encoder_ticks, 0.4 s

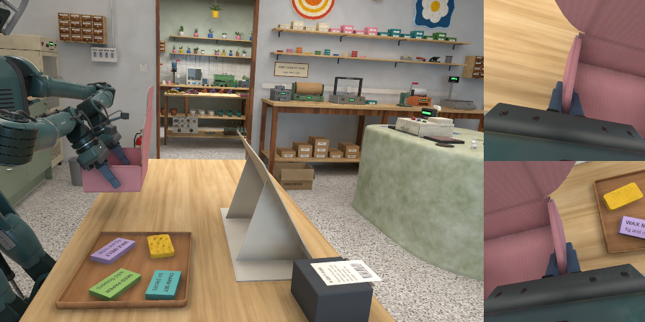R joints 75 42 -90 131 40 -89 90, 423 -119 915, 56 0 -83, 0 -100 -1, 9. L joints 80 41 -96 131 43 -87 93, 420 116 916, 55 0 -84, -1 -100 0, 9. Torso joints 386. Base. Camera 595 -1142 1244, 18 95 -24, 98 -17 5
2896,2522,1020,3540,2509,1033,3076,9,2959,2510,961,3540,2541,1055,3105,9,386,0,0,2048

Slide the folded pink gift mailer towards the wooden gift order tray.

2873,2483,1002,3316,2491,1188,2973,0,2928,2460,943,3318,2521,1195,3006,4,385,0,0,2048
